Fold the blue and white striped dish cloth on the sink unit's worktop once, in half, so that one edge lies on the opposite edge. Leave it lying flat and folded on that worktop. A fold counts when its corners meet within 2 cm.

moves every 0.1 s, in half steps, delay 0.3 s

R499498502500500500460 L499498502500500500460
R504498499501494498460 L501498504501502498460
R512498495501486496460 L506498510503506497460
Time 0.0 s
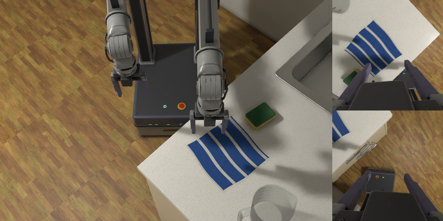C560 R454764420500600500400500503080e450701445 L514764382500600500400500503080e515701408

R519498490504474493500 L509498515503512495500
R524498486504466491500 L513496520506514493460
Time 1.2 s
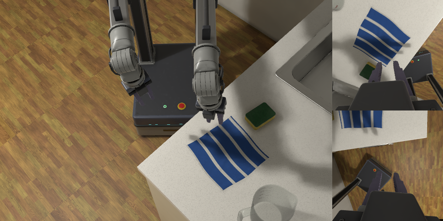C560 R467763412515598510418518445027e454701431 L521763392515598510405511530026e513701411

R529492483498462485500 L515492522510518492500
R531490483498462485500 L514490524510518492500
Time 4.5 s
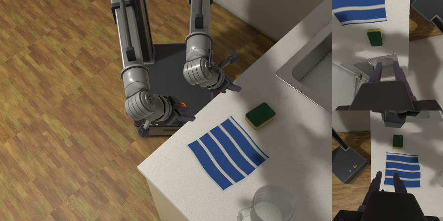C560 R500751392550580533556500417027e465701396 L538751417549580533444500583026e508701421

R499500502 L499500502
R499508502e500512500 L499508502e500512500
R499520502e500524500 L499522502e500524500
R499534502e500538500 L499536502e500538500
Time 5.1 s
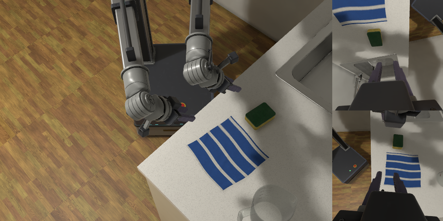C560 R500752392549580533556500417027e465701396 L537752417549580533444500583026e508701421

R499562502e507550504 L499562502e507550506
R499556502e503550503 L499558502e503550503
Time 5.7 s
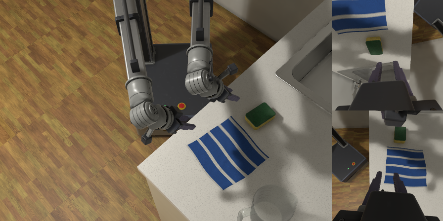C560 R500767392548581533556500417027e465715397 L537767417548581533444500583026e509715422

R499554502e500550500 L499554502e500550500
R499554502e500550500 L499554502e502550501
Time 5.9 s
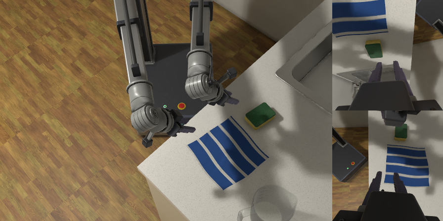C560 R500773392548581532556500417027e465722397 L537773417548581533444500583026e509722421

R499556502e500550500 L499556502e501550502
R499554502e500550500 L499556502e501550502
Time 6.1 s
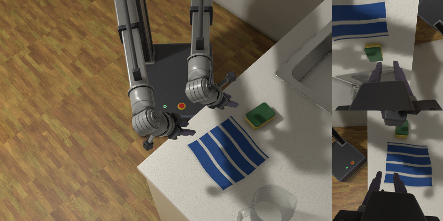C560 R500777392548581532556500417027e466725397 L537777417548581533444500583026e509725421

R499554502e500550500 L499556502e501550502
R499554502e500550500 L499556502e502550501
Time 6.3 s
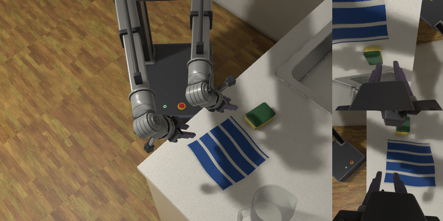C560 R500782392548581532556500417027e466730397 L537782417548581533444500583026e509730421

R499554502e500550500 L499554502e500550500
R499548502e497550497 L499548502e498550499
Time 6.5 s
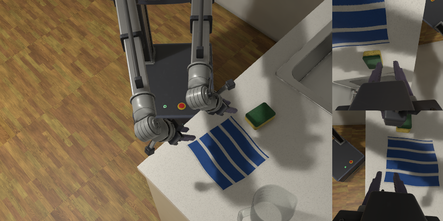C560 R500788392548581532556500417027e466737397 L537788417548581533444500583026e509737422

R499538502e493546494 L499538502e495546497
R498524499e495530495 L499524502e497530497
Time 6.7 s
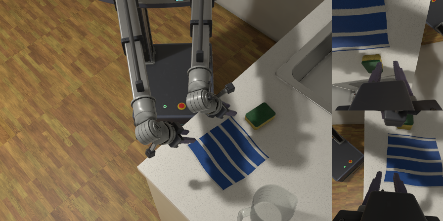C560 R500793392548581532556500417027e465742397 L537793417548581533444500583026e509742422

hold
hold
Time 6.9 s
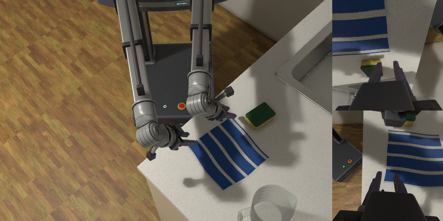C560 R500798392549581533556500417027e465747396 L537797417549581533444500583026e509747421

hold
hold
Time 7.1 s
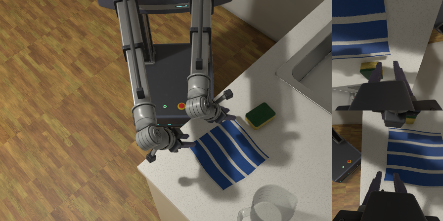C560 R500799392549580533556500417027e465748396 L537799417549580534444500583026e508748421

R499508502494500507500 L500510500494500507500
R499520502490500514500 L499522502490500516500
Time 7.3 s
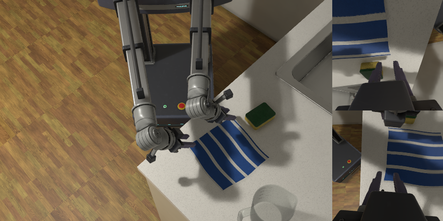C560 R500799392549580533556500417027e465748396 L537799417549580533444500583026e508748421

R501528504486500521500 L499528502484500523500
R501530502483500525500 L499530502483500525500
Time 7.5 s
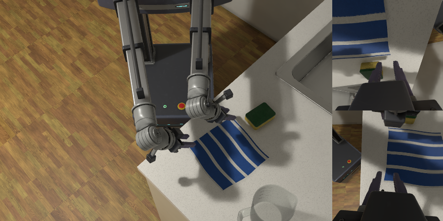C560 R500799392549580533556500417027e465748396 L537799417549580533444500583026e508748421

R499530502483500527500 L499528502483500527500
R498524501483500525500 L499524502483500525500
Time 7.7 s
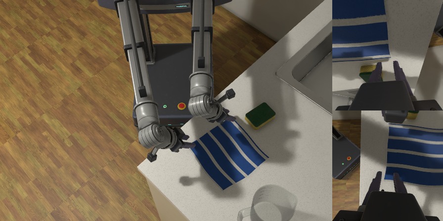C560 R500802392543585529556500417027e468748399 L537802417542586529444500583026e512748424

R499516502487500519500 L499516502487502519500
R499510502491502512500 L499510502491502512500
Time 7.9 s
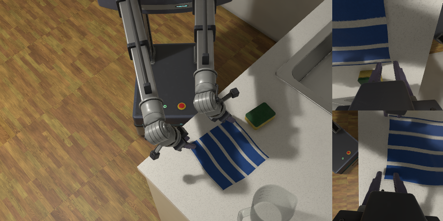C560 R500805392535590524556500417027e472748402 L537805417535591524444500583026e516748427

hold
hold
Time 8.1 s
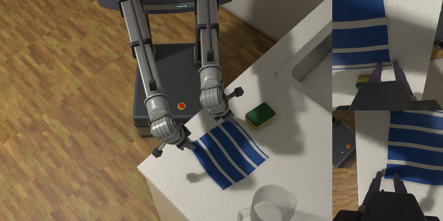C560 R500807392530593520556500417027e474748403 L537807417530593520444500583026e518748429

hold
hold
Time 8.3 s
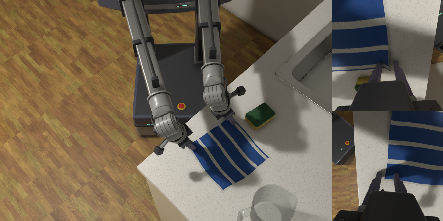C560 R500807392527595517555500417028e477748405 L537807417527595517445501583027e520748431

R500502500502500501473 L499502502501500502473
hold
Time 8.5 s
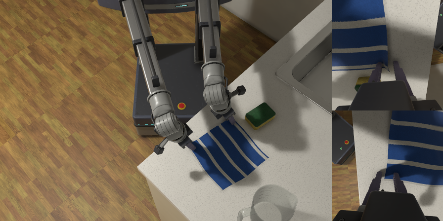C560 R500807392527595517555499416027e477748406 L537808417527595516445501583027e521748431

hold
hold
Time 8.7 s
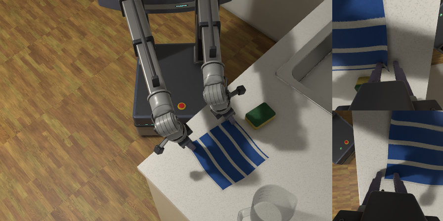C560 R500807392527595517555499416028e477748406 L537808417527595516445501584027e521748432

hold
hold
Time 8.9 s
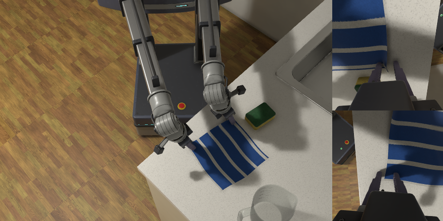C560 R500807392527595517555500416028e477748406 L538808417527595515445502584022e521748432

hold
hold
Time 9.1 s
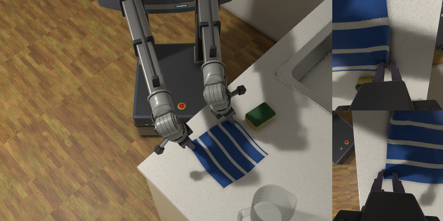C560 R500807392527595517555500416012e477748406 L538808417527595515445502583004e521748432

R501500496 L498500501504498501500
R501494496504500491500 L498494501510498492500
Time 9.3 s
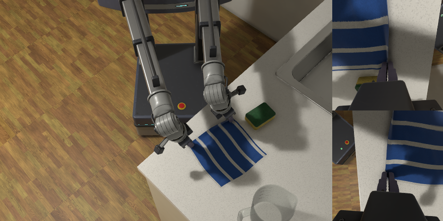C560 R500807393527595517555500416002e477748406 L538808417527595515445502583002e521748432

R502486494511500482500 L500484500515500483500
R502474492515500473500 L501472496519500474500
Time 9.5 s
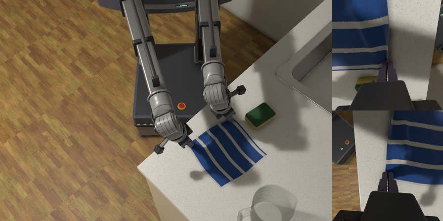C560 R500807393527595517555500416002e477748406 L538808417527595516445502583002e521748432

R504462493516500469500 L503462495518500470500
R507456489513502464500 L506456491517500467500
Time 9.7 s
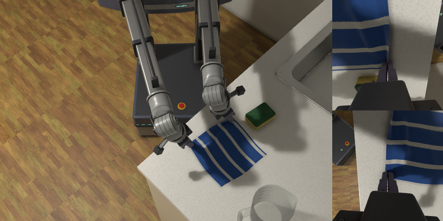C560 R500807392531593520555500416002e474749404 L537807417531593520445500583002e518749429

R510454486510502463500 L512454487517502467500
R513454481503504464500 L516454479514502469500
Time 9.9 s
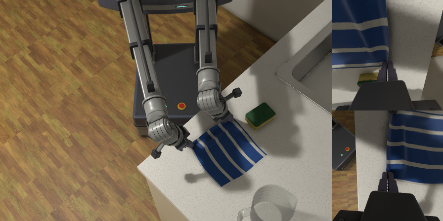C560 R500805391538590524555499416002e473749402 L538805416537590524445500583002e516749427

R517456473496506466500 L517456473510502471500
R521460468488508468500 L523460469505504474500
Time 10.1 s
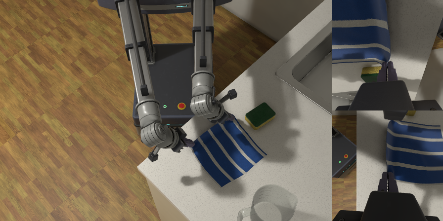C560 R501800390550582528554495416002e465748397 L539800415549582530445502584002e510748421

R524464465483510471500 L524466465500504477500
R526472465477512477500 L526474465497504481500
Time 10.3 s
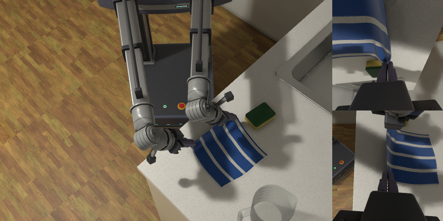C560 R503796387560576527551489415002e462748396 L541796412556576533446504584002e507748417

R523480467477512484500 L523480467493504486500
R516488479484508492500 L516488479
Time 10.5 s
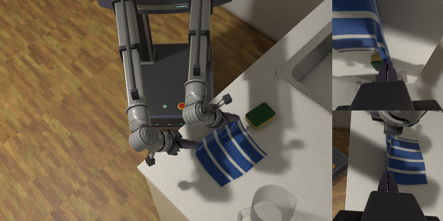C560 R505793384568571521548480414002e459748396 L543793409563571532448508585002e506748414

hold
hold
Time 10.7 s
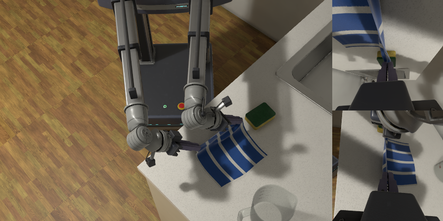C560 R508791380572568513543471414002e459748397 L545791405567568530449512585002e506748411

hold
hold
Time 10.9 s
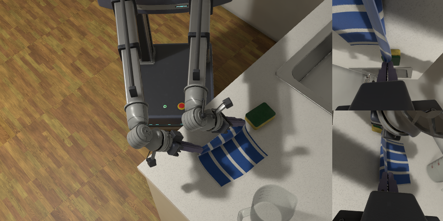C560 R509791379574567510541468415001e459748398 L546791404568568529450513585002e506748411

R507494489492504498500 L507494489497502497500
R516494477483508495500 L516492477493504494500
R523500467473512501500 L526498465490506497500
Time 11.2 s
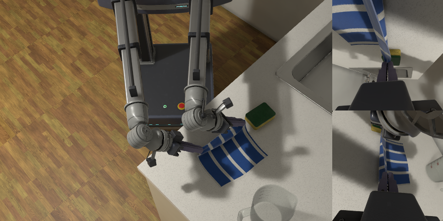C560 R509791379574567510541467415001e459748398 L546791404568568529450513585002e506748411

R528510464471512509500 L529510460487506503500
R529520462473512518500 L530520458483506510500
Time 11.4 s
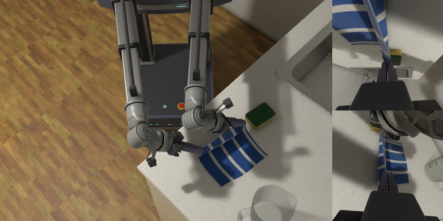C560 R509790378574567507539465415001e459748398 L547791403569567528451515586002e506748411

R529526462476512523500 L529526460484504514500
R526530463478512527500 L529530462483504518500
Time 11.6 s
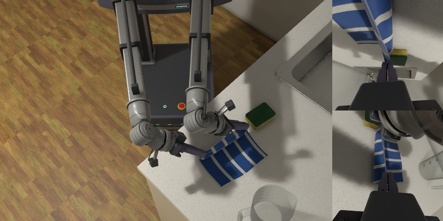C560 R512791373573568495536456418001e463748401 L550791398569568524453519586002e508748408

R528532466482510530500 L526534463484504523500
R525534467487508534500 L526536465483504527500
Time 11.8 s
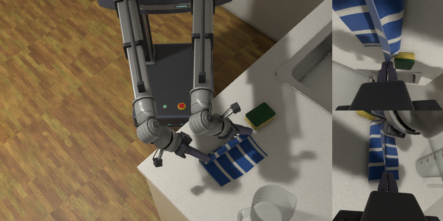C560 R515794369568572487536452420001e468748402 L553794394566572519453521586002e512748407

R525536467492506537500 L526536465485504527500
R526534465496506538500 L526532463486502529500
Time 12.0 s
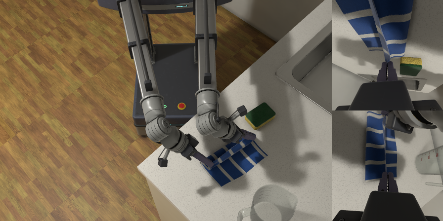C560 R518797366560578480538450422001e474748403 L556797390561578514452522585002e517748407

R526530463497506536500 L527528461489502528500
R523520467499504529500 L524520465490502522500
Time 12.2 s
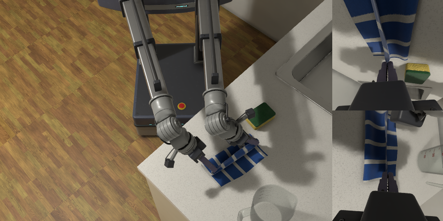C560 R520800364553582477541452423001e478748403 L557800388556582510451522585002e520748406

R519512474499504520512 L520512472492502514512
R508504486499502512500 L510502484
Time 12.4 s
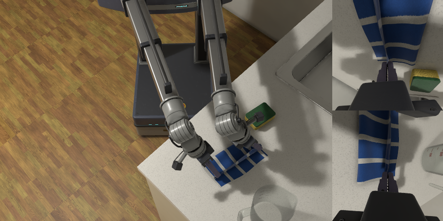C560 R522803360541588476546457422001e487748400 L560803384548588507450521584002e527748405

R503498497
hold
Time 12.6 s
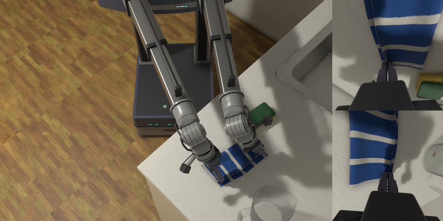C560 R525806357533591475549461422001e494748397 L562806380542591504449520584002e533748404

hold
hold
